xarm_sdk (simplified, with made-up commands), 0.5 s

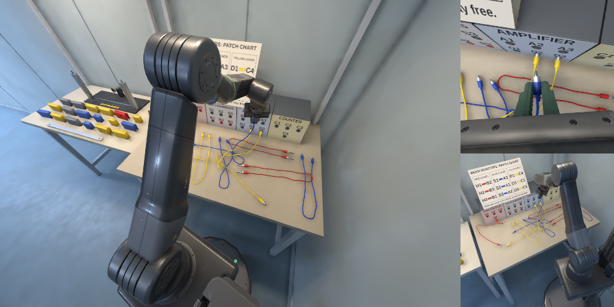R 116 -671 1020, 19 -35 -92, -88 -48 0, 13. Base. Head -57 50. Camera -129 -68 1531, 35 -54 -77, -84 -54 0
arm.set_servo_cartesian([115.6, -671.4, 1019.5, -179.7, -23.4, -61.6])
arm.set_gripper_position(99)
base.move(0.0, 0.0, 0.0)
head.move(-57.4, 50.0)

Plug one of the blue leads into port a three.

arm.set_servo_cartesian([86.0, -719.0, 978.8, -180.2, -24.3, -75.7])
arm.set_gripper_position(0)
base.move(0.0, -0.2, 0.0)
